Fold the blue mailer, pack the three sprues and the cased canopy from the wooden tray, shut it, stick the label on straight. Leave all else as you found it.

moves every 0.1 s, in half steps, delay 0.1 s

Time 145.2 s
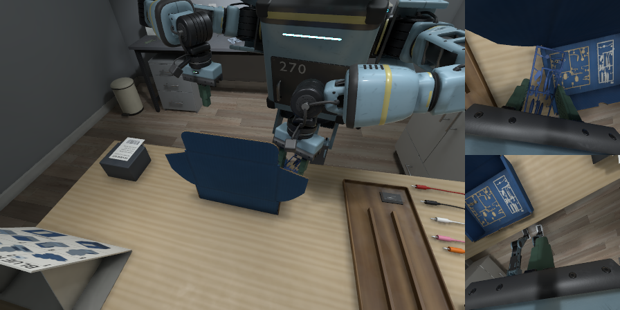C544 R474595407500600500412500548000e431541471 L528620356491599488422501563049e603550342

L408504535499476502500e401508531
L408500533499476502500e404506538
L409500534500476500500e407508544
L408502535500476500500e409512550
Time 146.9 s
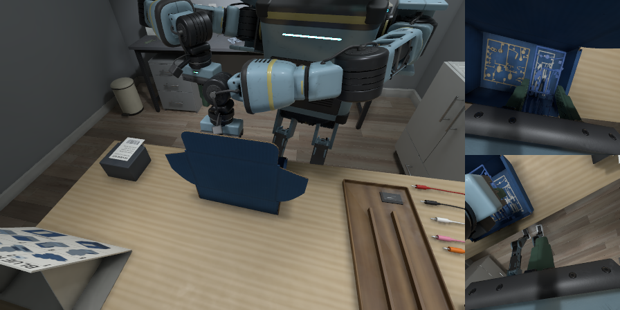C544 R474595407500600500412500548000e431541471 L486621372496599485404500529049e563556364

L500518500
L498548499
L498572499
L498578499
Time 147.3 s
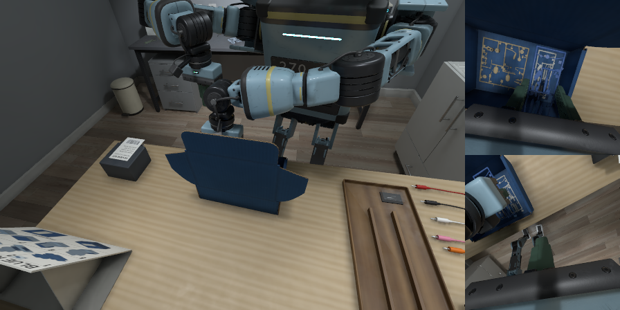C544 R474595407500600500412500548000e431541471 L486630372496599485404500528049e562561365

L499572502e494536510
L499562502e494530510
L500550500e497526510
L500544500
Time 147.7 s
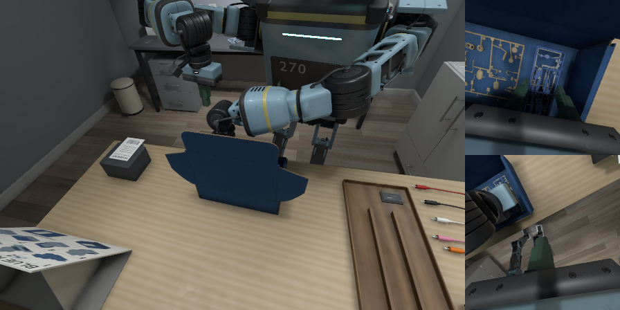C544 R474595407500600500412500548000e431541471 L486644372496599485404500529049e561569367

L498528499
L500514500
L500502500500500500497
hold
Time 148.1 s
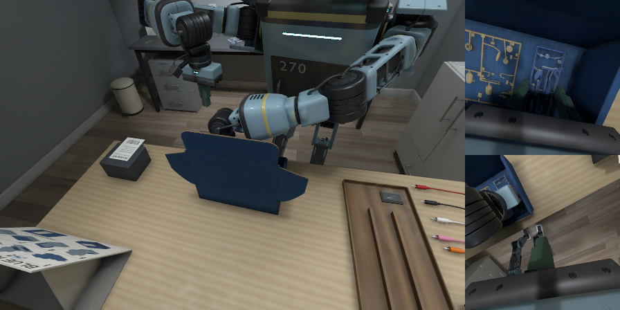C544 R474595407500600500412500548000e431540471 L485648372496599485404500529049e560571368

hold
hold
hold
L501502498500500500515
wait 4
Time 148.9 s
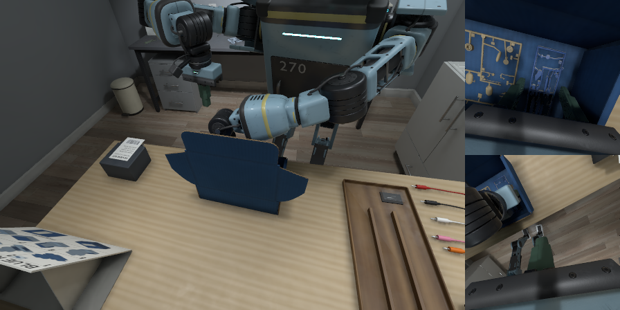C544 R474595407500600500412500548000e431540471 L486648372496599485404500529064e561571368

hold
L499482502
L499452502
L500422500
L501404498e507442485
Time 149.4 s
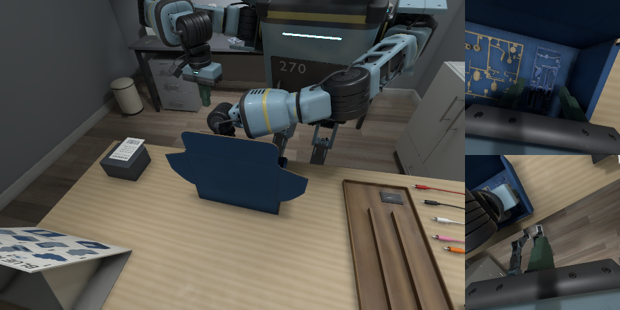C544 R474595407500600500412500548000e431540471 L485639372495599485404500529064e561566366

L518402490500504500500e523436474
L549418481501512498500e550444453
L583444468501522498500e580456434
L611478460500528500500e607474425
